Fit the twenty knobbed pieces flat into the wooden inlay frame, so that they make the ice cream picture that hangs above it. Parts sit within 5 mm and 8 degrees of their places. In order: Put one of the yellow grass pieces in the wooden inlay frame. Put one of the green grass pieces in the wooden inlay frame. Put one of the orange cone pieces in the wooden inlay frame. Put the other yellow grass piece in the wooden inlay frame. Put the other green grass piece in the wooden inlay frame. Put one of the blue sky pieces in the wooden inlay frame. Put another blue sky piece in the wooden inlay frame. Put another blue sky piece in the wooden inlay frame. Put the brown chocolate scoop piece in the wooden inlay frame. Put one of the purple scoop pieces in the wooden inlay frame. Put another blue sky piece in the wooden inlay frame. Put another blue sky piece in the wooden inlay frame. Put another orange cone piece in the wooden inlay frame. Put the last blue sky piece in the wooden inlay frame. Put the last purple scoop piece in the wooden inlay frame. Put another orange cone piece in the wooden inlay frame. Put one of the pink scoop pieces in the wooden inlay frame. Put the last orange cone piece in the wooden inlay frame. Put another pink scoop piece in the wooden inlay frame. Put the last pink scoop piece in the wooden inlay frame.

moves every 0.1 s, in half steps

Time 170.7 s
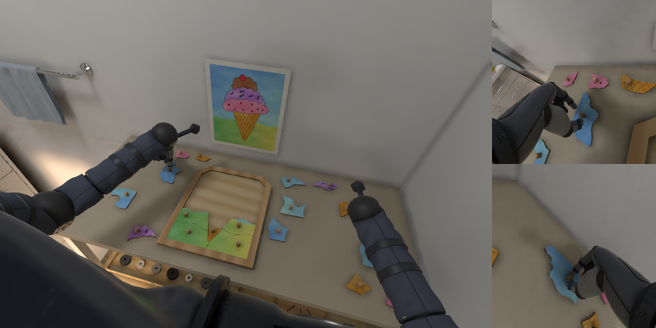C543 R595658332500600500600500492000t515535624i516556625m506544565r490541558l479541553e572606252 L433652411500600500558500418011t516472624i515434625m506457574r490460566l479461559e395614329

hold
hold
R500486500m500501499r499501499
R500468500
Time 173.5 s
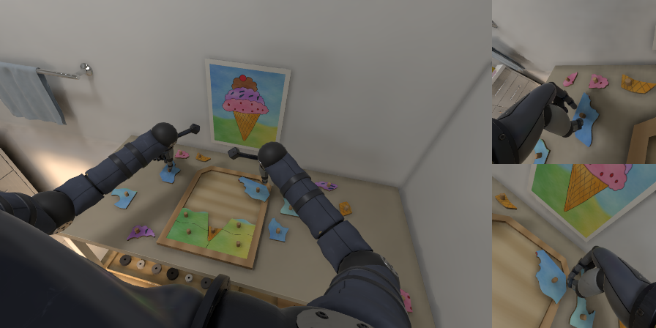C543 R518645388500600501517499599000t515540622i517550623m506545562r490542556l478541551e554606292 L433652411500600500558500418011t516472624i515434625m506457574r490460566l479461559e395614329

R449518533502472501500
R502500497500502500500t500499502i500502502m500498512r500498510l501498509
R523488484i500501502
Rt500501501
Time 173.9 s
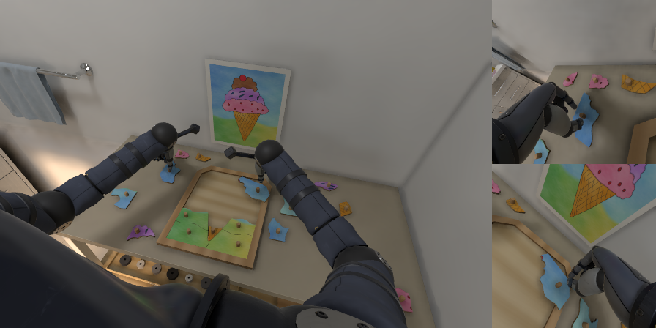C543 R517645389500600501514499599000t515538624i517552626m506543573r490540565l479539559e553606294 L433652411500600500558500418011t516472624i515434625m506457574r490460566l479461559e395614329

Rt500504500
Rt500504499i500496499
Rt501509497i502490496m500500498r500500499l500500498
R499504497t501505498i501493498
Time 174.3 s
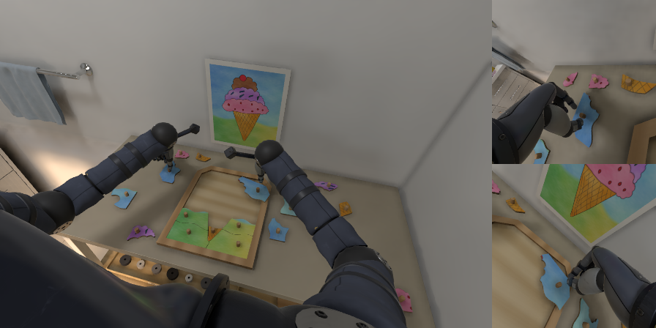C543 R516645389500600501514499599000t515540624i517550625m506543573r490541565l479539559e553606294 L433652411500600500558500418011t516472624i515434625m506457574r490460566l479461559e395614329

R497508493499500497500t500497500i499504500m500500499l500500499
R494512491499500494500t500489500i497516501m500500501r500500501l500500501
R491514492499502494500t500488500i499510499m500500502
R491514492499502494500i499513499
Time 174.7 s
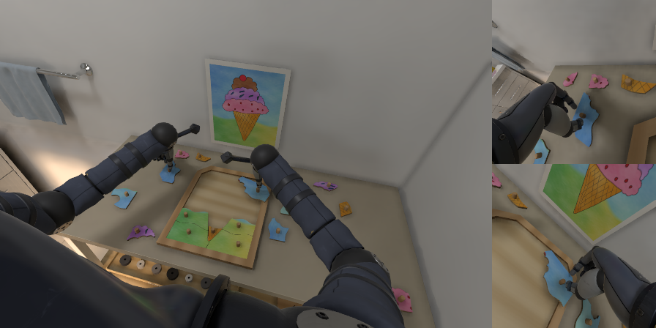C543 R515648387504600500515499599007t515530624i516561625m506543574r490540566l479539559e551607293 L433652411500600500558500418011t516472624i515434625m506457574r490460566l479461559e395614329

R494512491499500494500i499506499
R496510492498500496500
R496508495
hold
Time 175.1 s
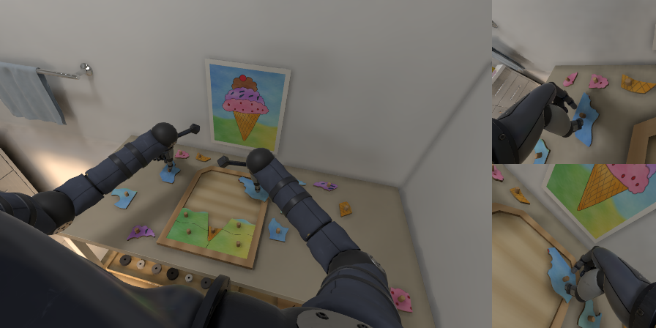C543 R514650385506600499515500599012t515528624i515566625m507543575r490540566l479539559e550608293 L433652411500600500558500418011t516472624i515434625m506457574r490460566l479461559e395614329

R498502499
hold
hold
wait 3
R499508502
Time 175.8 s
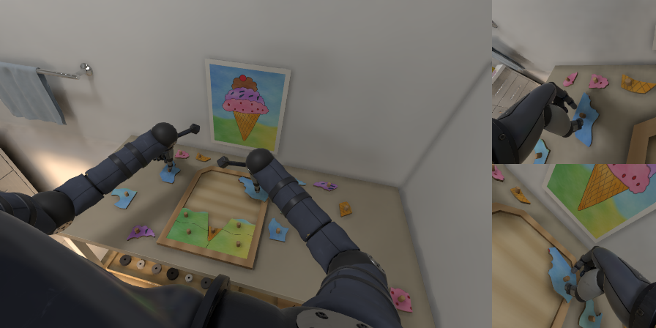C543 R514650385506600499515500599012t515527624i515566625m507543575r490540566l479539559e550608293 L433652411500600500558500418011t516472624i515434625m506457574r490460566l479461559e395614329

R501516503
R502518501
R502516501
R500514500
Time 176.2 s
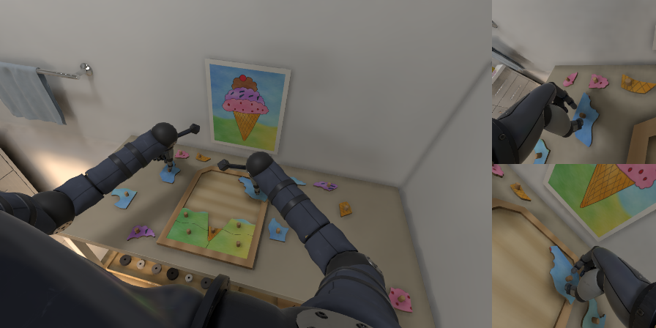C543 R514654386506600499515500599012t515527624i515566625m507543575r490540566l479539559e549609293 L433652411500600500558500418011t516472624i515434625m506457574r490460566l479461559e395614329

R500508500
hold
R500500500
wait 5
Rt500504500i500496500
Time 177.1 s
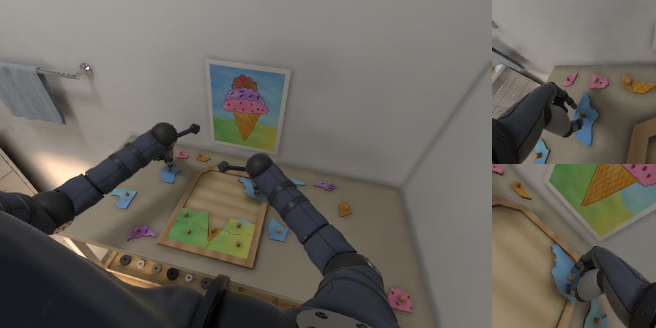C543 R514655386506600499515500599012t515527624i515565625m507543575r490540566l479539559e549609292 L433652411500600500558500418011t516472624i515434625m506457574r490460566l479461559e395614329

hold
Rt500504500i501496500
Rt500504500i501495500
hold
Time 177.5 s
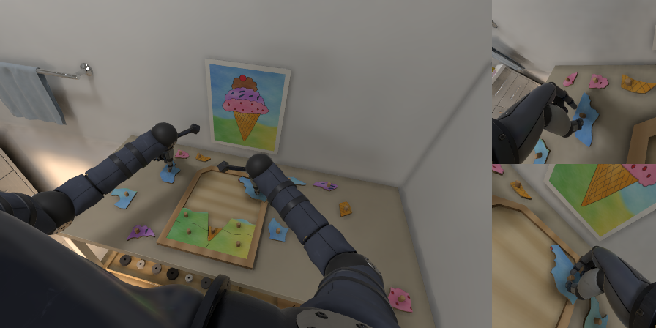C543 R514655386506600499515500599004t515533624i516560625m507543574r490540566l479539559e549609292 L433652411500600500558500418011t516472624i515434625m506457574r490460566l479461559e395614329

Rt500503500i500496500
Rt500504500i500495500
Rt500499500i500499500
Rt500504499i501495498m500500499r500500499l500500499
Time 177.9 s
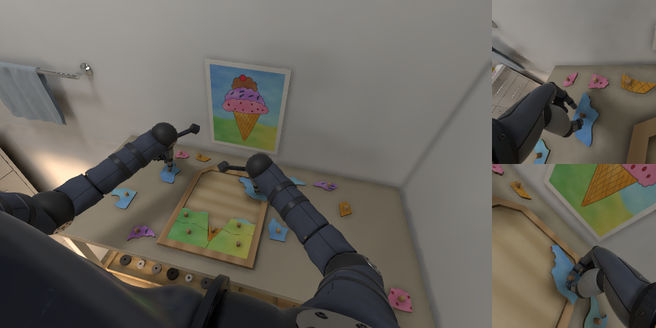C543 R514655386506600499515500599003t515533625i516558626m506543574r490540566l479539559e549609292 L433652411500600500558500418011t516472624i515434625m506457574r490460566l479461559e395614329

Rt501508497i502491496m500500497r500500497l500500497
Rt501510497i501492497
Rt501510497m500500497r500500497l501500497
Ri501492498m500500497r500500497l501501498
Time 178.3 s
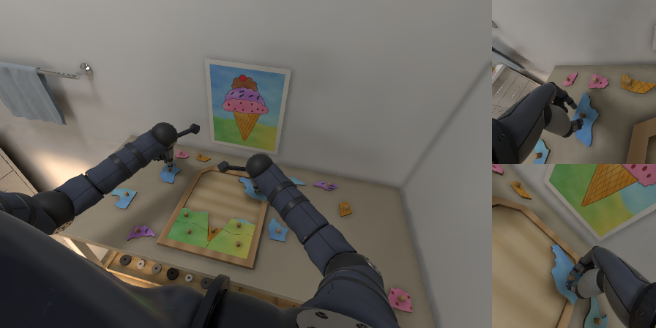C543 R514655386506600499515500599001t515534624i516557625m507543571r490540563l479539556e549609292 L433652411500600500558500418011t516472624i515434625m506457574r490460566l479461559e395614329

Rm500500497l501501498
Rm500500497r500500497l500500498
hold
Rm500500497r500501497l500500498
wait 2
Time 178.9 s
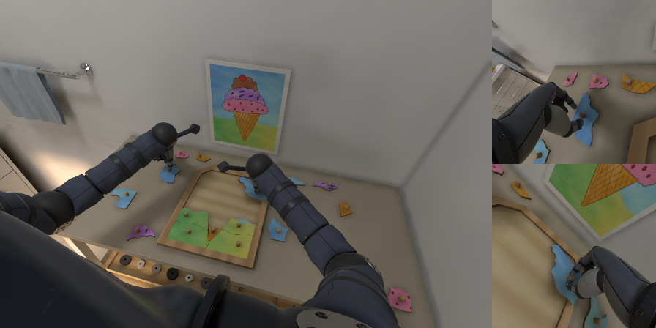C543 R514655386506600499515500599001t515534624i516557626m507544566r490541558l479540553e549609292 L433652411500600500558500418011t516472624i515434625m506457574r490460566l479461559e395614329

Rm500500497r500501498l500501498
hold
hold
R500496500m500501498r500501499l500501500
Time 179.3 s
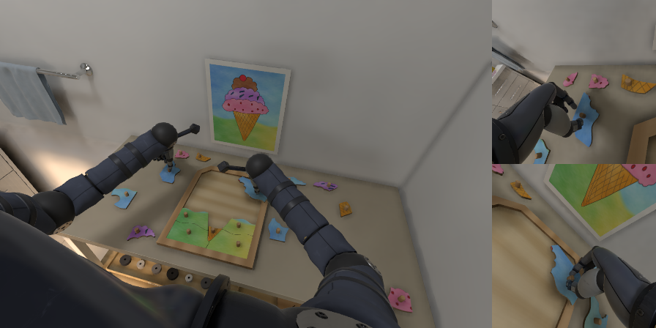C543 R514655386506600499515500599001t515534624i516557626m507544564r490542557l478541551e549609292 L433652411500600500558500418011t516472624i515434625m506457574r490460566l479461559e395614329

R501492498
R501488498
R500486500
R500490500
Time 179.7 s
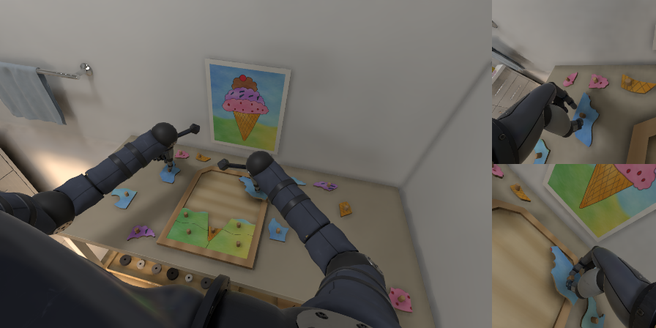C543 R514653386506600499515500599001t515535624i516557626m507545562r490543556l478542551e550608293 L433652411500600500558500418011t516472624i515434625m506457574r490460566l479461559e395614329

hold
R500500500
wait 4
R502498497509500508500
R505498496515500517500
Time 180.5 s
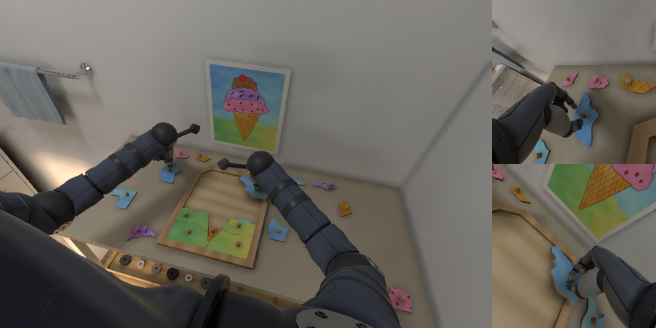C543 R514652386503600501515498599001t515535624i516557626m507545562r490543556l478542551e551609291 L433652411500600500558500418011t516472624i515434625m506457574r490460566l479461559e395614329

R502498504512492515500
R493500514504482505500
R488500521500478500500
R488502521500476500500
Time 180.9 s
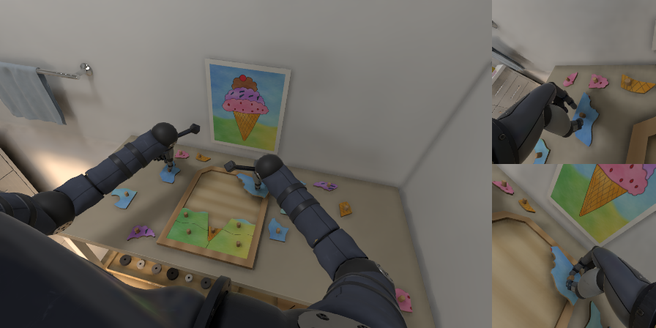C543 R513652388497600506505494600001t515535624i516557626m507545562r490543556l478542551e553608290 L433652411500600500558500418011t516472624i515434625m506457574r490460566l479461559e395614329

R491502518502476501500e508482517
R490502515502478501500
R494500513500484500500
R493500510500488500500
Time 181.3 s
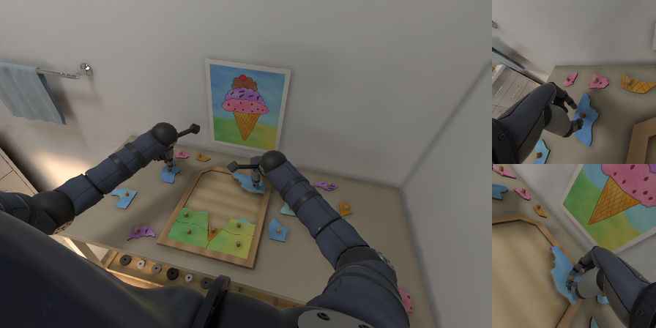C543 R511653392496600506489494599001t515535624i516557626m507545562r490543556l478542551e553605294 L434652411500600500558500418011t516472624i515434625m506457574r490460566l479461559e395614329

hold
hold
hold
hold
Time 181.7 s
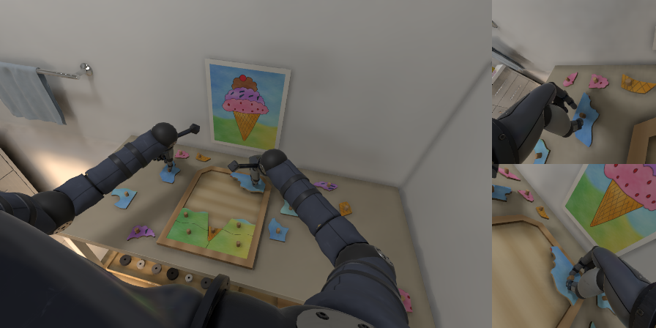C543 R511653393496600506486494599001t515535624i516557626m507545562r490543556l478542551e553604294 L433652411500600500558500418011t516472624i515434625m506457574r490460566l479461559e395614329

R500500500
hold
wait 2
R498500499499498502500
R497502501
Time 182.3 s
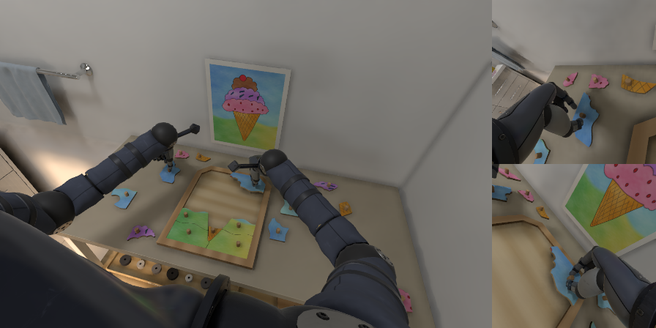C543 R511653393495600505486494599001t515535624i516557626m507545562r490543556l478542551e553604294 L433652411500600500558500418011t516472624i515434625m506457574r490460566l479461559e395614329

R499504502499498502500
R500506500
R501508498
R501510498
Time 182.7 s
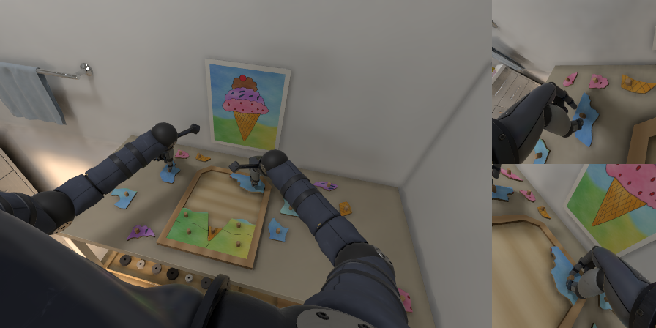C543 R510654393494600505485494599001t515535624i516557626m507545562r490543556l478542551e553605295 L433652411500600500558500418011t516472624i515434625m506457574r490460566l479461559e395614329

R500510500
R500508500
R500506500
R500502500
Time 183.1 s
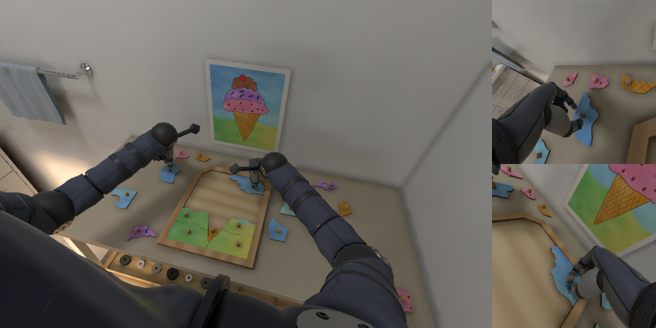C543 R511656393494600505485494599001t515535624i516557626m507545562r490543556l478542551e552605294 L433652411500600500558500418011t516472624i515434625m506457574r490460566l479461559e395614329

hold
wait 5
R502500501
R503500502502502501500
hold
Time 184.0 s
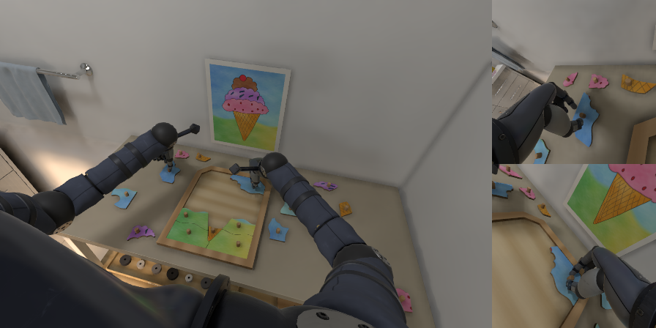C543 R511656393494600505485494599001t515535624i516557626m507545562r490543556l478542551e552605294 L433652411500600500558500418011t516472624i515434625m506457574r490460566l479461559e395614329

R503500499
hold
hold
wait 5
Rt500505499i501494498
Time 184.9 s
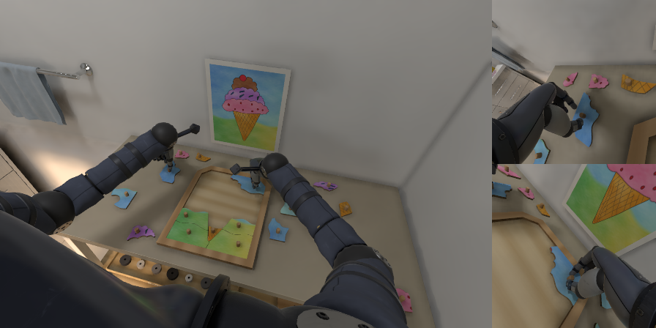C543 R511656393494600506486494599001t515535624i516557626m507545562r490543556l478542551e552605294 L433652411500600500558500418011t516472624i515434625m506457574r490460566l479461559e395614329

Rt500501500i500499500
Rt500499500i500501500
Rt500498500i500503500
Rt500496500i499504500
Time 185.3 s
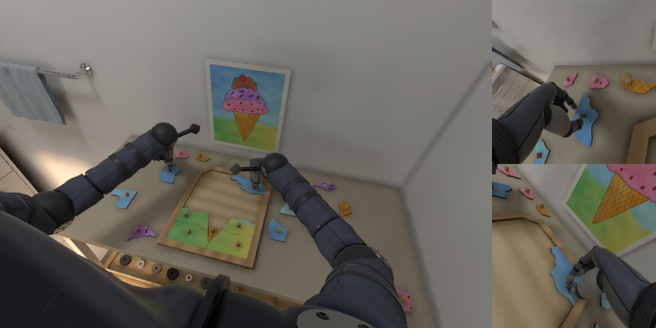C543 R511656393494600506486494599005t515532624i516559626m507545562r490543556l478542551e552605294 L433652411500600500558500418011t516472624i515434625m506457574r490460566l479461559e395614329

Rt500494500i499507500m500500502r500499501l500499501
Rt500496500r500499504l500500503
Rm500500505l500498505
Rm500499508r500499507l500499503
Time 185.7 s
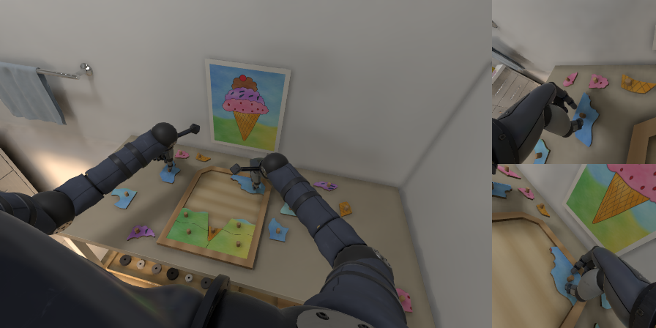C543 R511656393494600506486494599012t515528624i515565626m507545566r490542560l478541555e552605294 L433652411500600500558500418011t516472624i515434625m506457574r490460566l479461559e395614329

Rr500499505l501498505
Rm499500504r500499505l501499503
Rm499500502r500500502l501499503
Rm500500502
Rm500500502r500500501l500500501
Rm500500502
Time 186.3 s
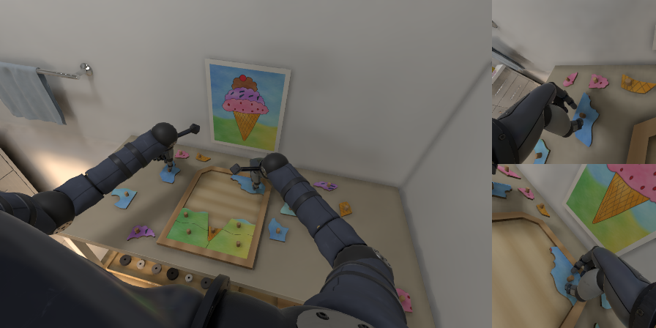C543 R511656393494600506486494599012t515528624i515566626m506544574r490540566l479539559e552605294 L433652411500600500558500418011t516472624i515434625m506457574r490460566l479461559e395614329

hold
hold
R500486500
R500472500
R501454496500496500500
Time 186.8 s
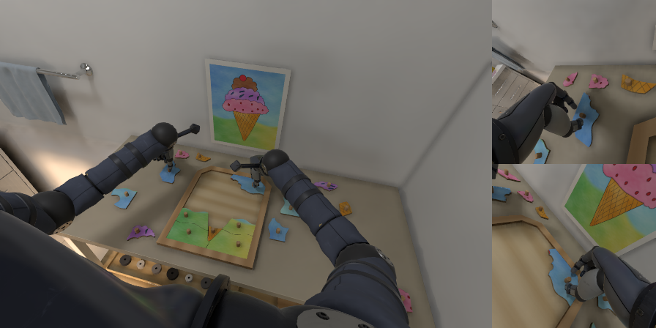C543 R511652393494600506485494599012t515528624i515566626m506543574r490540566l479539559e553604294 L433652411500600500558500418011t516472624i515434625m506457574r490460566l479461559e395614329

R502446489498492499500
R509462475499482497500
R514484461501472498500
R517496456501466498500
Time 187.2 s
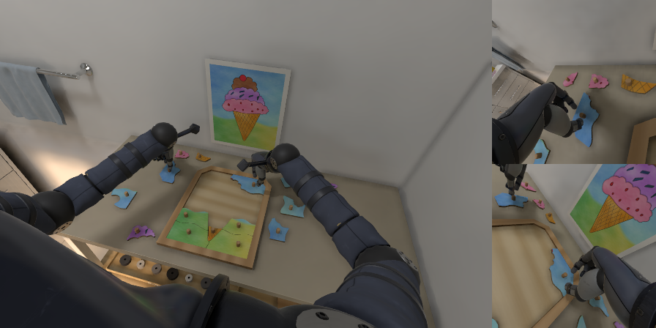C543 R513645387495600505469494595012t515528624i515566626m506543574r490540566l479539559e560601292 L433652411500600500558500418011t516472624i515434625m506457574r490460566l479461559e395614329

R519498457501464498500
R518500455499466497500
R517502453498466499500
R516500455498466499500
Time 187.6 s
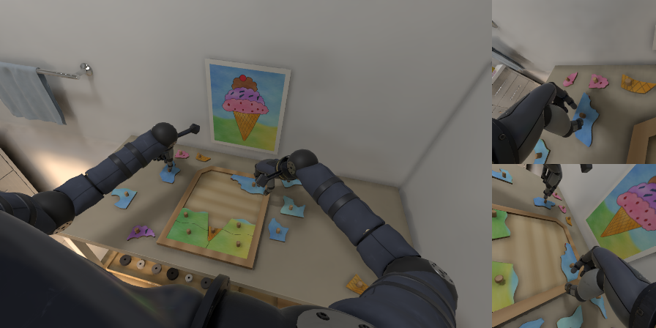C543 R517645377495600504445494584012t515528624i515566626m506543574r490540566l479539559e568598285 L433652411500600500558500418011t516472624i515434625m506457574r490460566l479461559e395614329

R517500456499466497500
R517500456499466497500
R518502455498466499500
R518502455498466499500
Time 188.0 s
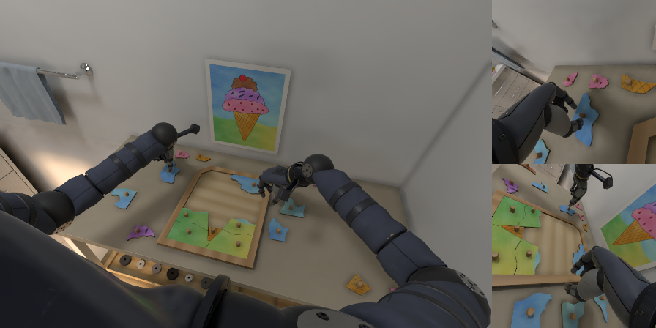C543 R521646367496600503425496567012t515528624i515566626m506543574r490540566l479539559e574594280 L433652411500600500558500418011t516472624i515434625m506457574r490460566l479461559e395614329

R517500456499466497500
R517500456498466496500e519482486
R519500457498466496500
R517500456498466496500
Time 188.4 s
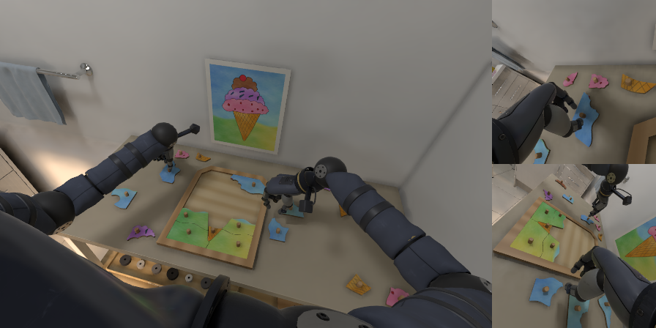C543 R525646357499600502411498545012t515528624i515566626m506543574r490540566l479539559e578591276 L433652411500600500558500418011t516472624i515434625m506457574r490460566l479461559e395614329

R517504456498466496500
R514512461498470499500
R511522469498478499500
R507528483498488499500
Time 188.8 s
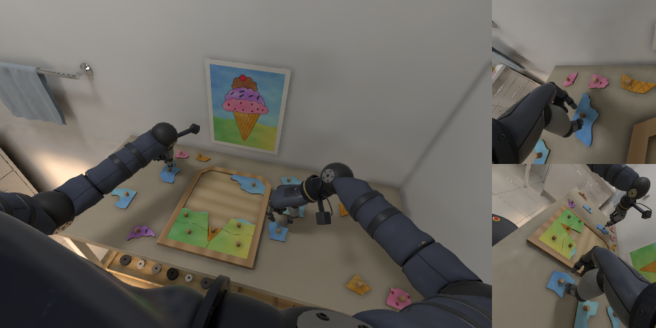C543 R528649349500600501404500526012t515528624i515566626m506543574r490540566l479539559e579590273 L433652411500600500558500418011t516472624i515434625m506457574r490460566l479461559e395614329

R501528496498496499500
R499518502
hold
hold
hold
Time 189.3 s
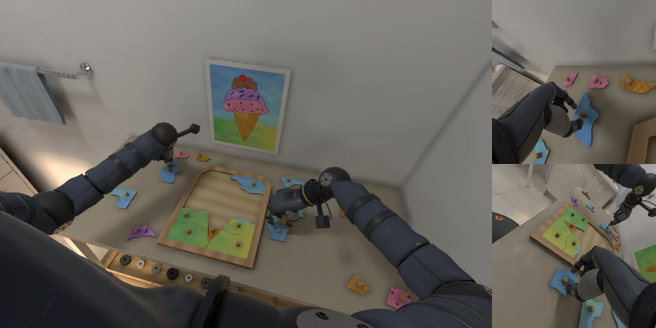C543 R528652349501600500403501526012t515528624i515566626m506543574r490540566l479539559e578592273 L433652411500600500558500418011t516472624i515434625m506457574r490460566l479461559e395614329

hold
L499512502
L499522502
L499524502
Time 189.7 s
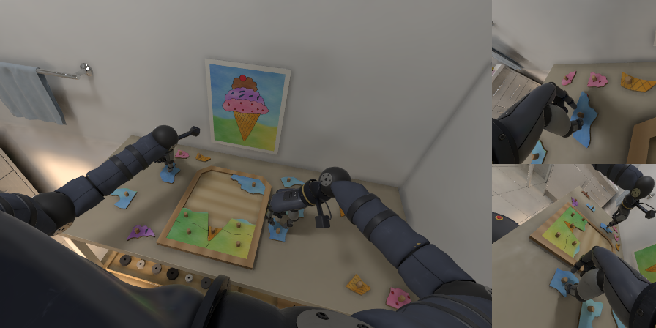C543 R528652349501600500403501526012t515528624i515566626m506543574r490540566l479539559e578592273 L433655411500600500558500418011t516472624i515434625m506457574r490460566l479461559e396614328

L499522502
L500518500
L500512500
hold
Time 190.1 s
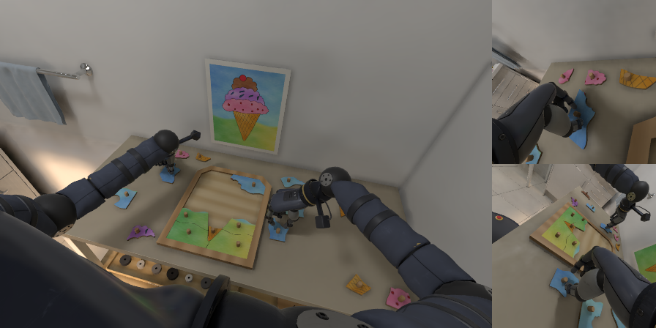C543 R528652349501600500403501526012t515528624i515566626m506543574r490540566l479539559e579592273 L433659411500600500558500418011t516472624i515434625m506457574r490460566l479461559e396615327

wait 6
Lt500495500i500503500
hold
Li500503500
Lt499496500i500504500
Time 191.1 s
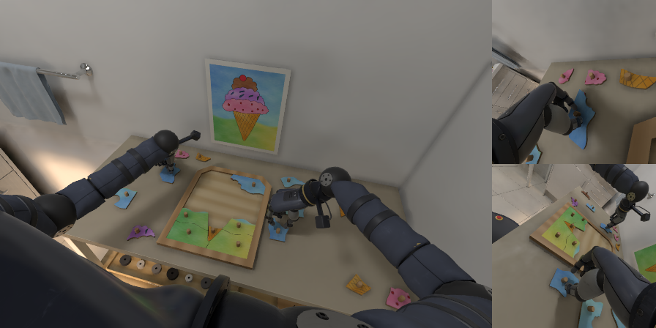C543 R528652349501600500403501526012t515528624i515566626m506543574r490540566l479539559e578592273 L433659411500600500558500418005t516467624i515437625m506457574r490460566l479461559e396615327

Lt499496500
Lt499496500i500504500
Lt500495500i500504500
Lt500498500i500501500
Lt501494498i501505498m500500498r500500499l500499499
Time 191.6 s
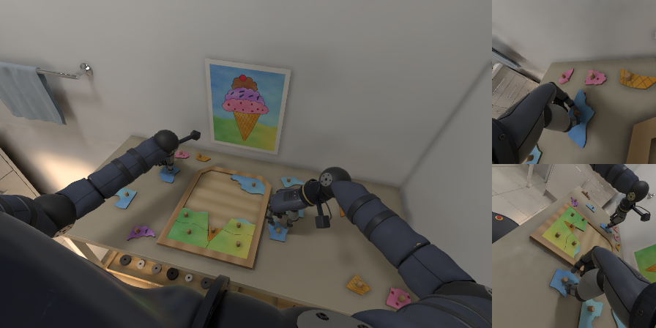C543 R528652349501600500403501526012t515528624i515566626m506543574r490540566l479539559e578592273 L433659411500600500558500418000t515463625i516440625m506457574r490460565l479461559e396615327

Lt501491497i501509497m500500497r500500497l501500497
hold
Lt501490497i502509497m500500497r500500497l501500497
Lm500500497r500500497l500500497
Lm500500497
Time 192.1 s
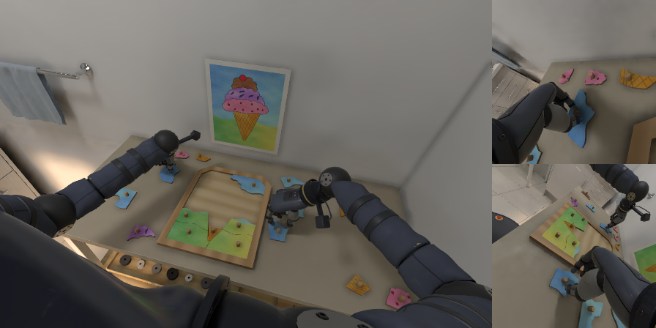C543 R528652349501600500403501526012t515528624i515566626m506543574r490540566l479539559e579592273 L433659411500600500558500418000t515463625i516441625m506456570r490460561l479461555e396615327

Lm500500497r500500497l500500498
Lm500500497r500499497l500499498
hold
Lm500500497r500499498l500499498
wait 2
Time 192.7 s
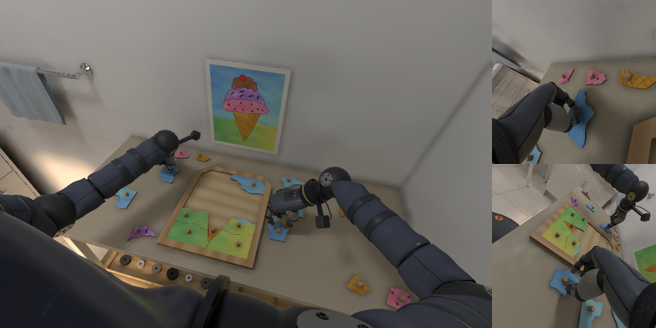C543 R528652349501600500403501526012t515528624i515566626m506543574r490540566l479539559e579592273 L433659411500600500558500418000t515463624i516441625m507456565r490459557l479460552e396615327

Lm500499498r500499499l500499499
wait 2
L500486500m500499499r499499499l500499500
L500470500
L502452501500504500500
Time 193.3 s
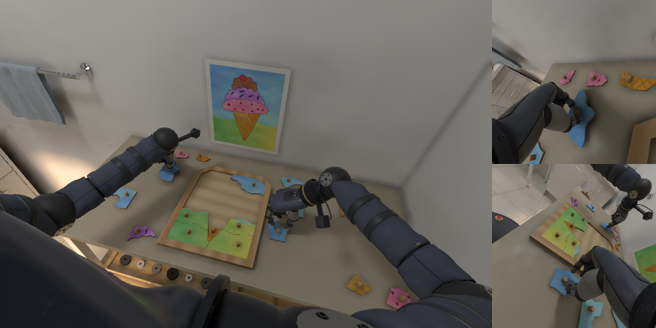C543 R528652349501600500403501526012t515528624i515566626m506543574r490540566l479539559e579592273 L433656411500600500558500418000t515463624i517441625m507455563r490458556l478458551e396614328

L508444498500508500500
L519458496500520500500
L531480494500530500500
L534494492500536500500
